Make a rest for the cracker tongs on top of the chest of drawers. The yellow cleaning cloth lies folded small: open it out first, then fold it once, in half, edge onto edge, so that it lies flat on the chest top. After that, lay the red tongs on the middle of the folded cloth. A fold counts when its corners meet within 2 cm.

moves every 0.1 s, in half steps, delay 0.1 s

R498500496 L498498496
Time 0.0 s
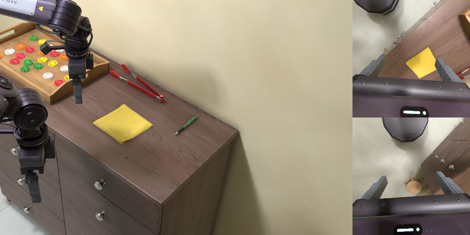C541 R438707423500600500488500599110e427626345 L445716521500600500487500599110e370636512

R498504496 L499502498
R497514499e502516504 L497514499e504516500
R497528499e499532503 L497530499e502532499
R497542497e501542502 L497542497e503542501
R498552496e506544504 L498548496e504546505
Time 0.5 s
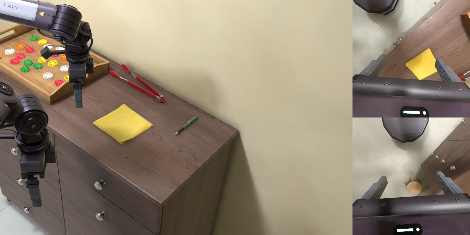C541 R438712423500600499488501599110e427629346 L445721521500600500487500599110e370640513

R499546498e506544504 L498544496e504544505
R499542498e503542503 L498542496e505542502
R497538497e501540502 L499538498e504540500
R497536497e498540501 L497536499e504538498
R499538498e499540503 L497538497e504540498
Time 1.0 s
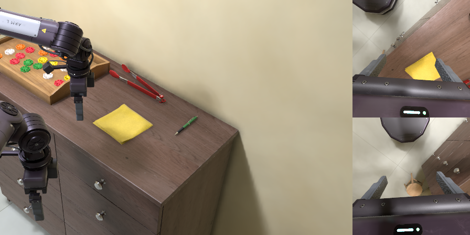C541 R438725423500600499488501599110e428641346 L445733521500600500487500599110e370652513

R499540498e501542502 L498538496e503540501
R498538496e501540502 L499536498e504540500
R498530496e496538502 L499530498e503536497
R497516499e494528501 L497516497e502526495
R497504499
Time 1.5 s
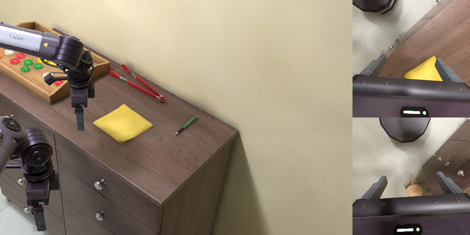C541 R438735422500600499488501599110e428652345 L445743521500600500487500599110e370662513

hold
hold
hold
L499500498
L515508513500512500490
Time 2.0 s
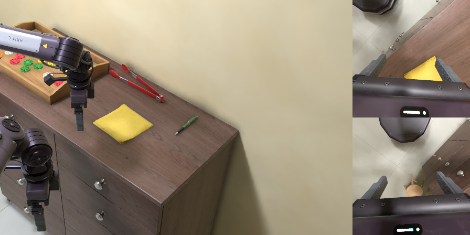C541 R438735423500600499488501599110e427653346 L445743521500600500487500599110e370664512

L543522537500534500500
L563534557500548500480
L570538563502552499500e584516506
L568536563501554497480e585530512
L568536562501554497500e586536509
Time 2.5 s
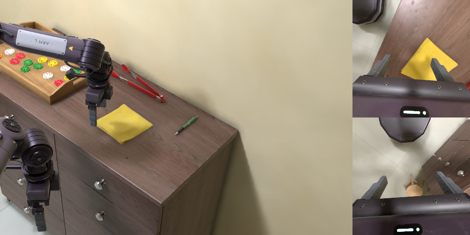C541 R438735423500600499488501599110e427653346 L459751534499600500524500597083e385665512

L568536562501554497490e590542505
L569534561501554497500e594546495
L552526547502542499500e576538489
L524512520502520499500e539520493
hold
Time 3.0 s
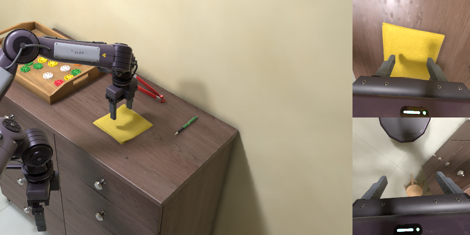C541 R439735423500600499488501599110e427654345 L476760549499600500563501578070e407675512

L497496497
hold
L499508498
L499522498
L497530499
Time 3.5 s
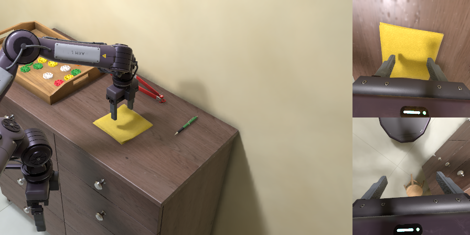C541 R438735423500600499488501599110e427653345 L476761549500600500563500578070e408675513

L497528497499500498500
L497518497
hold
hold
L498498496
hold
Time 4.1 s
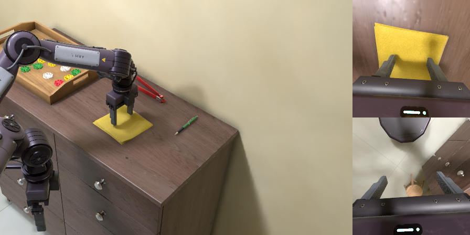C541 R438735423500600499488501599110e427653345 L476767550501600500563500578070e407678515

L499500498
L499506498503500501500
L499508498
L497508497
L497508497
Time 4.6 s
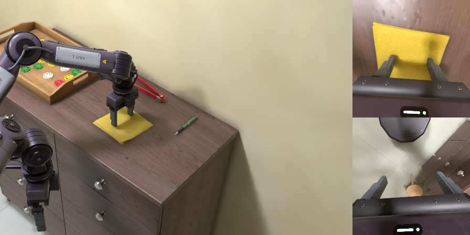C541 R438735423500600499488501599110e427653345 L476768549500600501563499577070e408678515

L497510499
L497510499
L499498498
hold
L497500499
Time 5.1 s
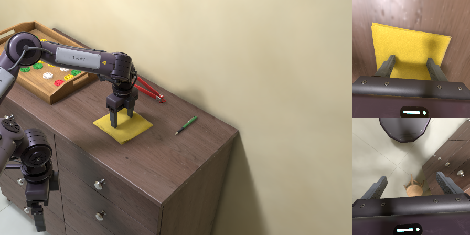C541 R438735423500600499488501599110e427653345 L476770549500600501563500577070e408679515

hold
hold
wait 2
L497500497
L494502496
L480502494498498501500
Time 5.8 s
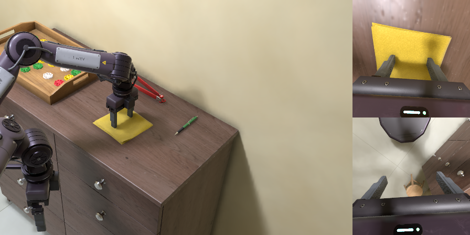C541 R438735423500600499488501599110e427653345 L476770549500600501563499577070e408679515

L461502491
L450502492
L449502490
L451502489501498502500
L451502489
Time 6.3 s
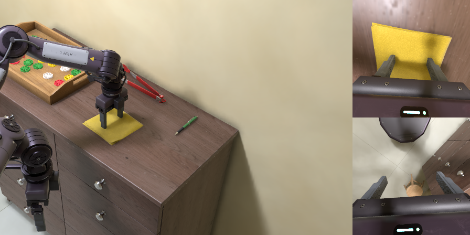C541 R438735423500600499488501599110e427653345 L466770548500600500562500578070e398678519

L451502489500498500500
L449502490500498500500
L449502490
L451502489
L451502489501498502500
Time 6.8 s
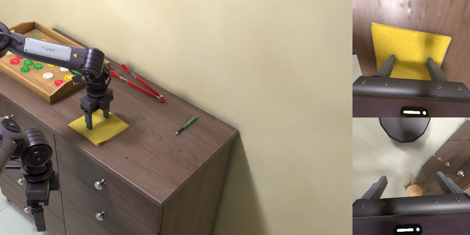C541 R438735423500600499488501599110e427654345 L454770545501600500561500579070e385678523

L453502488
L468502493
hold
hold
hold
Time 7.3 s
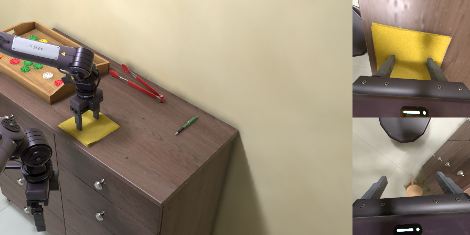C541 R438735423500600499488501599110e427654345 L446770544500600500561500580070e376679525

L485466496
L470434492500500500490e476456471
L457434487500500500487e461454467
L442454483500500500460e448476477
L425486479500500500460e434486480
